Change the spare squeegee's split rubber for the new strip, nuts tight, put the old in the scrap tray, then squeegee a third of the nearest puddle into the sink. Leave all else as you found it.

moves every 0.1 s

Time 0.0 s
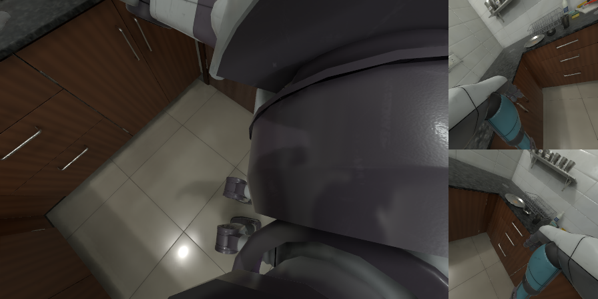C572 R387547299500600500401500517119t521487652i530630654m506630654e456564374 L381560157500600500599500483120t521514652i530370654m506370654e456587090 E420572

hold
R500498500 L500498500
R500494500e500495500 L500494500e504489495
R500488500e501489499 L500489500e507480491
R501482500e502484499 L501483499e508473491
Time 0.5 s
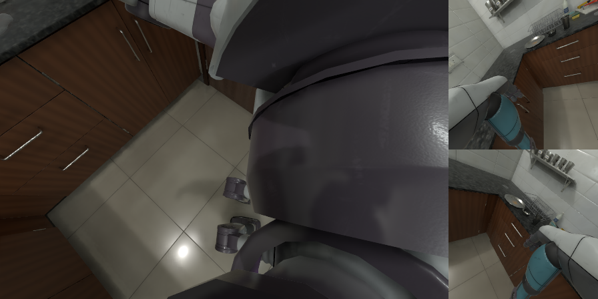C572 R387546300500600500401500517119t521487652i530630654m506630654e455565374 L380560157500600500599500483120t521514652i530370654m506370654e456586089 E420572

R501479500e502481498 L501479500e507471492
R500475500e501477497 L500474500e505467493
R500471500500500501500e500475497 L500470500500500501500e503465493
R500473500e500477497 L500473500e503469495
R501475500e500478497 L500475500e503472496
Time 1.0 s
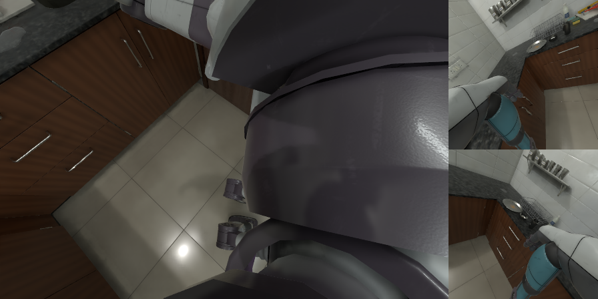C572 R384545300499600500401499517119t521487652i530630654m506630654e452565373 L377558158499600500599501483120t521514652i530370654m506370654e455581086 E420572

R500479500e501479498 L500479500e504475497
R500478500e501479498 L500478500e503475497
R500479500e501480498 L500479500e504476498
R500477500e501479498 L500477500e503474498
R500477500e501478498 L500477500e503474497
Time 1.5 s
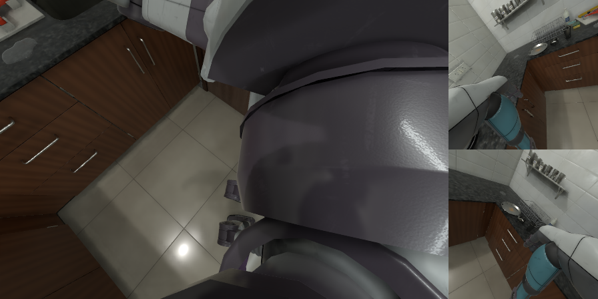C572 R382544300499600500401499517119t521487652i530630654m506630654e451564372 L375558158499600500599501483120t521514652i530370654m506370654e454577085 E420572

R500477500e501479498 L500477500e503475498
R500477500e501479497 L500477500e503475498
R500478500e502479497 L500478500e504475498
R500478500e503479498 L500478500e505474498
R500476500e503477497 L500476500e505473498
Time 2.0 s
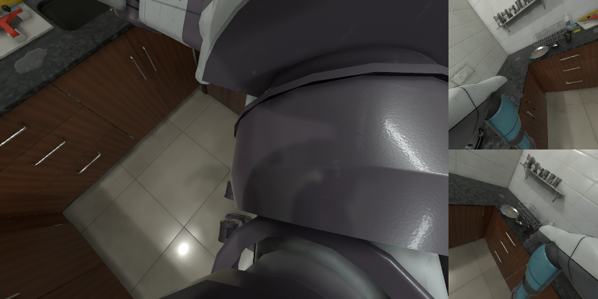C572 R378545301499600500401499517119t521487652i530630654m506630654e448567371 L371558159499600500599501483120t521514652i530370654m506370654e452578084 E420572

R500474500e503476497 L500474500e505471498
R501475500e504476497 L500475500e506471498
R501475500e505475497 L500475500e506471498
R500476500e506476497 L500475500e507471498
R499477500e507477496 L500477500e508471497
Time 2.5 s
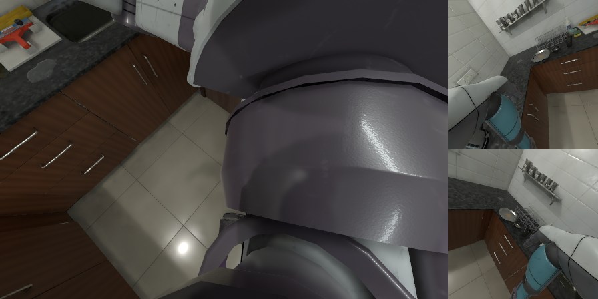C572 R373547302499600500401499517119t521487652i530630654m506630654e445569370 L366560160499600500599501483120t521514652i530370654m506370654e448577085 E420572

R499482500e509480496 L500482500e510473497
R500488500e511483497 L500488500e511476497
R500495500e508492497 L500494500e509484498
R499501500500500499500e503500496 L499500501500500499500e505492498
Re499504497 Le501499499
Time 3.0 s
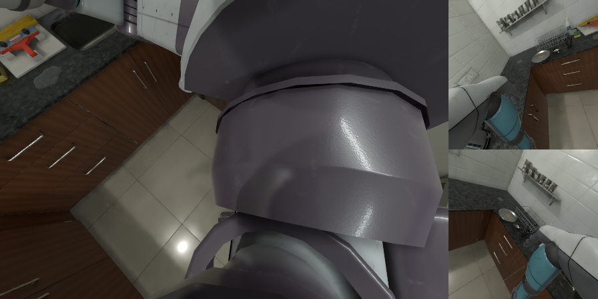C572 R367553303501600500401501517119t521487652i530630654m506630654e443573369 L360566161500600500599499483120t521514652i530370654m506370654e447577084 E420572

L499499500
R500498500
R501498500
E501504
E515496
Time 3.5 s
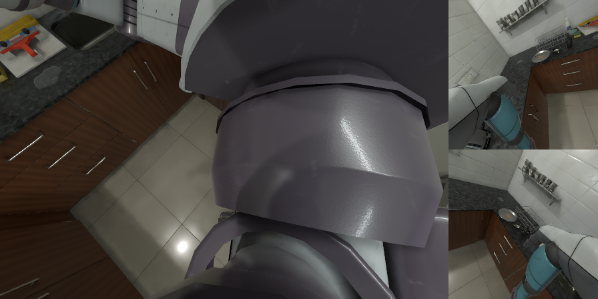C572 R367553303500600500401500517119t521487652i530630654m506630654e443573369 L361566161500600500599500483120t521514652i530370654m506370654e447576084 E420572

L499499500 E542479
E577456
E609434
E630421
E636418
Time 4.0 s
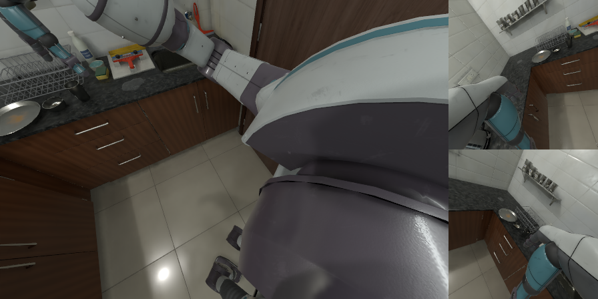C557 R410557352500600500419500558119t521487652i530630654m506630654e508577378 L342570227500600500581500442120t521514652i530370654m506370654e386580120 E446557

E625424
E598440
E561463
hold
hold
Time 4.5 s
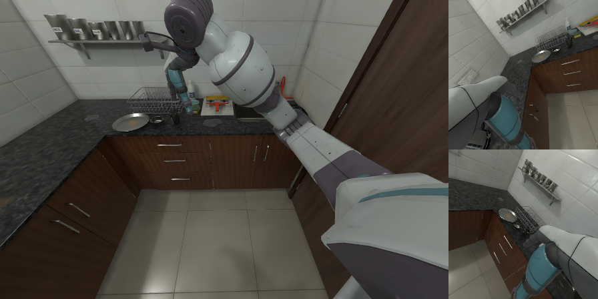C543 R466561376500600500449500586119t521487652i530630654m506630654e565581361 L353574290500600500551500414120t521514652i530370654m506370654e351585174 E470542

hold
hold
hold
hold
hold
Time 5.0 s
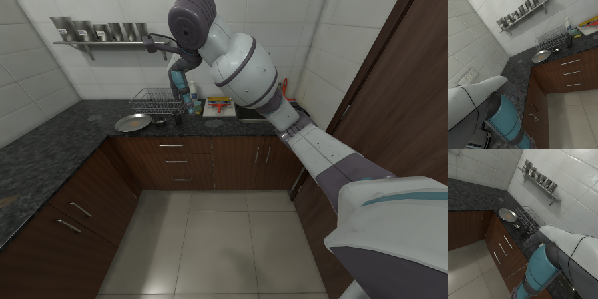C542 R466561377500600500450500586119t521487652i530630654m506630654e566582361 L353574291500600500550500414120t521514652i530370654m506370654e350585175 E470542

B504500498
B511499494
B519498490
B527496486
B535495482
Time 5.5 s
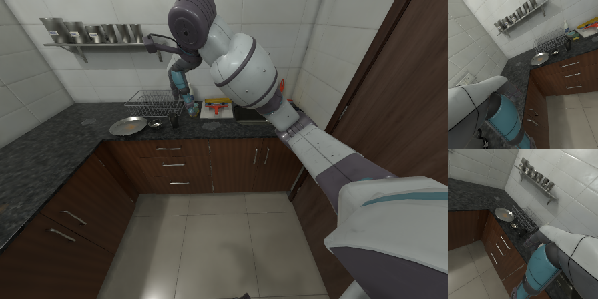C542 R466561377500600500450500586119t521487652i530630654m506630654e566582360 L353574291500600500550500414120t521514652i530370654m506370654e351585173 E470542

B543494478
B549494474
B555493471
B560492468
B564491466
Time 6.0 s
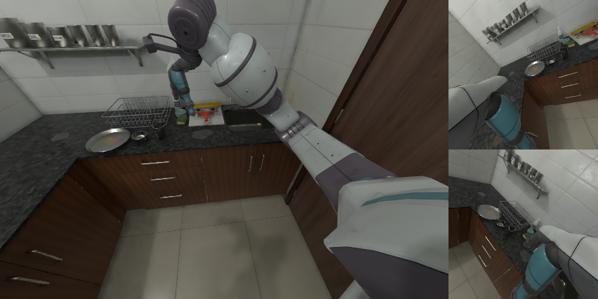C542 R467561377500600500450500586119t521487652i530630654m506630654e566582359 L353574291500600500550500414120t521514652i530370654m506370654e352585171 E470542

B568490463
B572490462
B574489461
B575489460
B575489460
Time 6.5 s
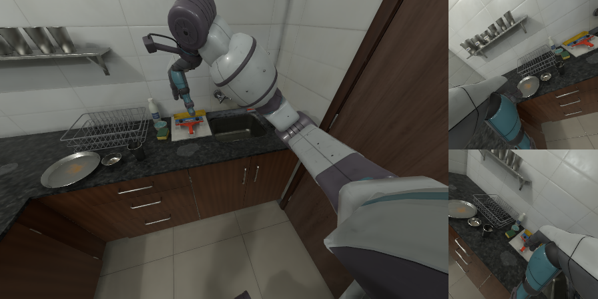C542 R467561377500600500450500586119t521487652i530630654m506630654e566582361 L353574291500600500550500414120t521514652i530370654m506370654e351585175 E470542

B575490460
B574489461
B572490462
B568490464
B564491466
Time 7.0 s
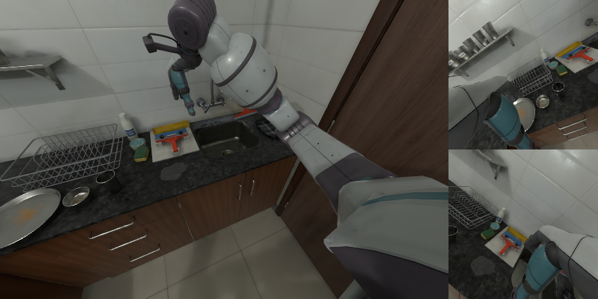C543 R467561377500600500450500586119t521487652i530630654m506630654e566581358 L353574290500600499550499414120t521514652i530370654m506370654e352585169 E470542

B559492468
L502499498501500500500 B554493471
L501499498 B548494474
B542494478
B535496482
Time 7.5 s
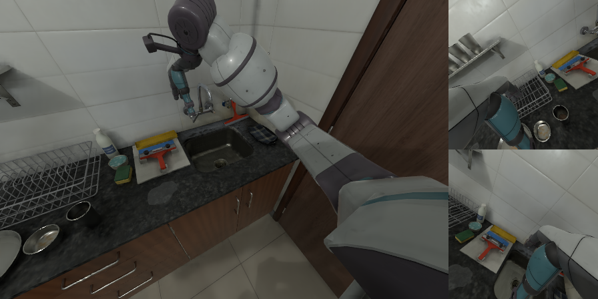C543 R467561377500600500450500586119t521487652i530630654m506630654e566581360 L353574290500600500550500414120t521514652i530370654m506370654e351585174 E470542

B527497486
B519498490
B510499494
hold
hold
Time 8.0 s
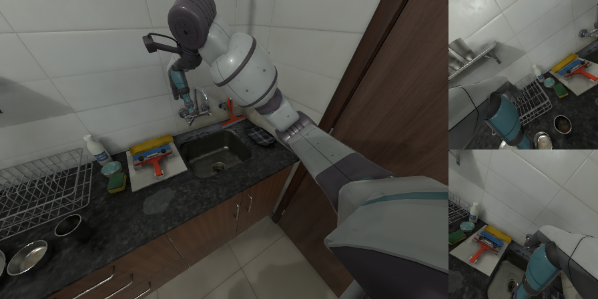C542 R467561377500600499450500586119t521487652i530630654m506630654e566581360 L353574290500600500550500414120t521514652i530370654m506370654e350585175 E470542

hold
hold
hold
hold
hold
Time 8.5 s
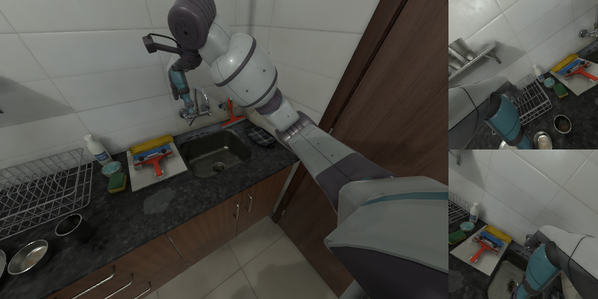C542 R467561377500600500450500586119t521487652i530630654m506630654e566581360 L353574290500600500550500414120t521514652i530370654m506370654e350585174 E470542

hold
hold
hold
E502500
E517500
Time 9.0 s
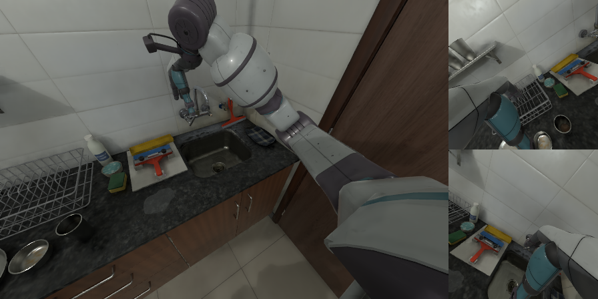C542 R467561377500600500450500587119t521487652i530630654m506630654e567581360 L353574291500600500550500413120t521514652i530370654m506370654e350585175 E470542

E545500
E577500
E599500
E601500
E580500
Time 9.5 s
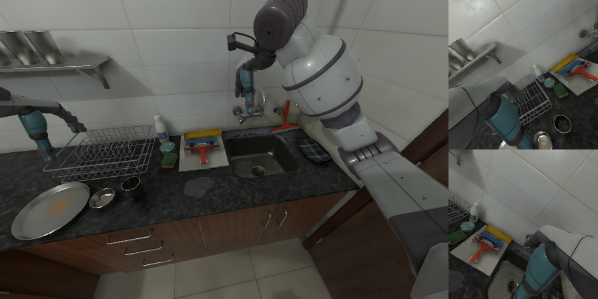C542 R527561379500600500488500599119t521487652i530630654m506630654e612582325 L389574344500600500512500401120t521514652i530370654m506370654e340585239 E493542

hold
hold
hold
hold
hold
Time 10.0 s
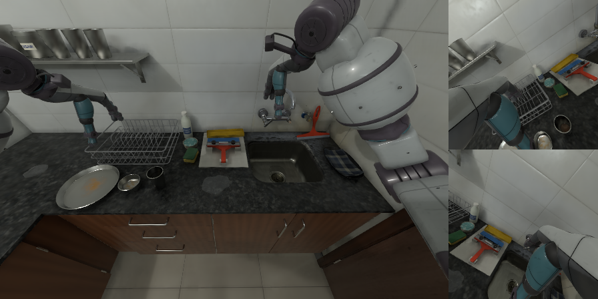C542 R544561375500600500500500600119t521487652i530630654m506630654e622581311 L403574357500600500500500400120t521514652i530370654m506370654e343585258 E500542

hold
hold
hold
Ri501500500
Ri502500500m502500500
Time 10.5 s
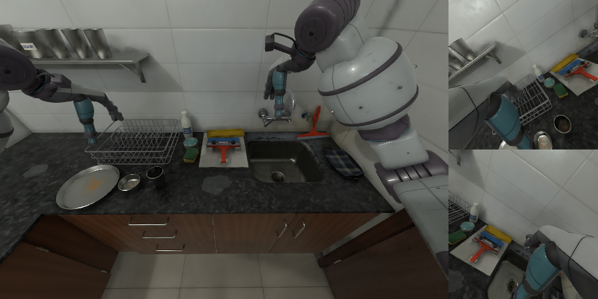C542 R544561375500600500500500600119t521486652i530629654m506630654e622581311 L403574357500600500500500400120t521514652i530370654m506370654e343585258 E500542

Ri503500500m503500500
hold
hold
hold
Ri501500500
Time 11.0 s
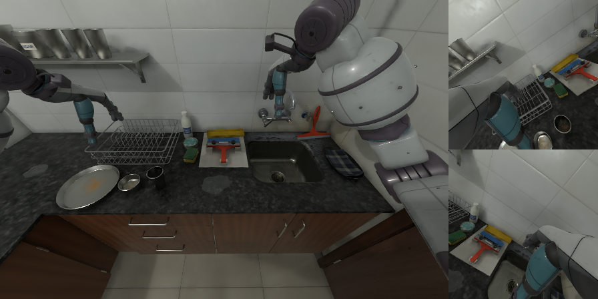C542 R544561375500600500500500600119t521486652i533629654m509630654e622581311 L403574357500600500500500400120t521514652i530370654m506370654e343585258 E500542

hold
R498505504500499500500t500503501i500497501m500497500e504497498 L505503503500501500500t500499500i500501500
R495515511500498500500t500502501i500496501m500499500e512491494 L514509509500504500500t500495501i500503501m500502500
R492527519500496500500t500506502i500494502m500497501e518486491 L525518516500506500500t500498501i500502501m500503500
R489537526500495500500t500501500i500497500m500498500e515490492 L533525521500508500500t500496501i500503501m500501500
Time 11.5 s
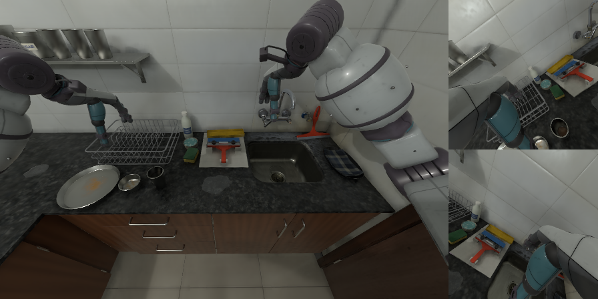C542 R542569380501600499496501600116t521490653i534625655m509628655e626578310 L410579361500600500495500400118t522511653i530373654m506372654e345588262 E500542

R487543530500494501500t500504501i500495500m500494500e504504496 L537529524500509500500t500493502i500506501m500501500
R484543531501494501500t500506500i500493499m500492499e494515499 L536529526500510500500t500496501i500501500m500503500
R483543531501494501500t500510501i500491500m500490500e489520501 L535528526500510500500t500495500i500500499m500505500
R484542531501494501500t500510500i500490500m500489500e488519501 L534526525501510500500t500498499i500496498m500505500
R485545531501493501500t500506499i500490500m500489500 L536528524501510500500t500498499i500499498m500505500
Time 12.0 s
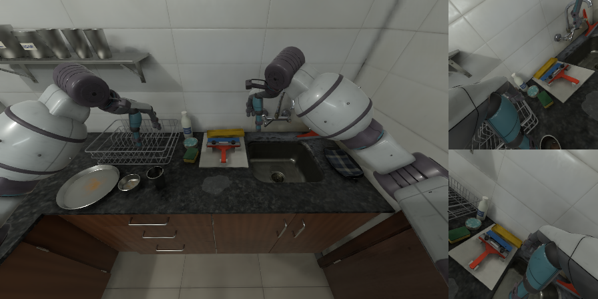C542 R534590396501600499485501599091t522502655i533612655m509614654e624583310 L428594374500600499477499403104t522503653i530382657m506377654e357598275 E500542

R485543532501493501500t500503498i500490500m500489500 L538528525501510499500t500497500i500502498m500505500
R485543532501494501500t500505499i500490500m501489500 L538530526501509499500t500495500m500505500
R486544532502494500500t500508500i500489500m501489500 L537532525501509500500t500495500i500501499m500505500
R487545530502494500500t500510500i500489500m500489500 L534529522501509500500t500496500i500502500m500505500
R488544529501494500500t500511500i500489500m500489500 L527522518501508499500t499497500i500504500m500505500
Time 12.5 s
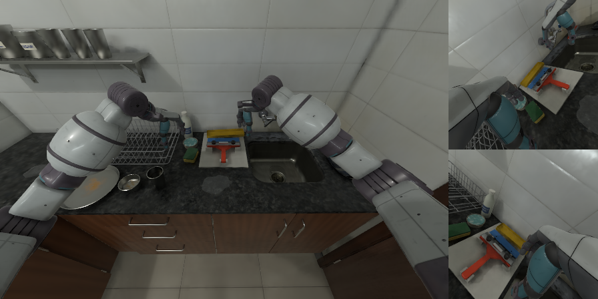C542 R527612411501600499474501597065t522511653i533596655m509597654e615592312 L446608386499600499461499408094t522498653i530384655m506384654e370606285 E500542

R489539527501494501500t500511500i500490500m500489500e485511504 L518514512501505499500m500505500
R489533522501495501500t500511500i500494500m500495500 L508507506t500498500i500503500m500503500
R491523516t500511500i500496500m500495500 Lt500496500i500501500
R495511507502499500500t500505500m500499500 Lt501500500i501500500
Ri500497499m500496499 L499500499500500500500t500501500i500501500
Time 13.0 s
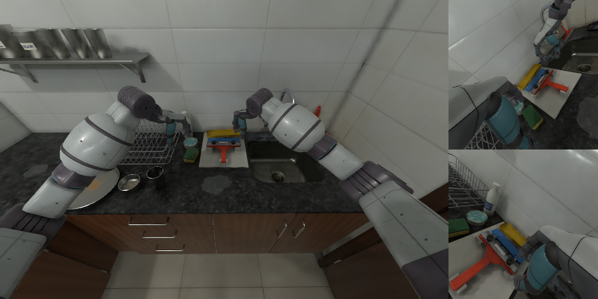C542 R523624420500600499469501595042t522525653i533587655m509588654e608596314 L450611389500600500459500409087t521494653i530388655m506388654e373608287 E500542

Ri500499500m500499500 Lt500501500
R500500500t500503500m500499500
R499501501500502500500i500499500
R497503503500506500500t500509499i500497499m500496499
R496505504500511500500t500502500i500501500m500499500
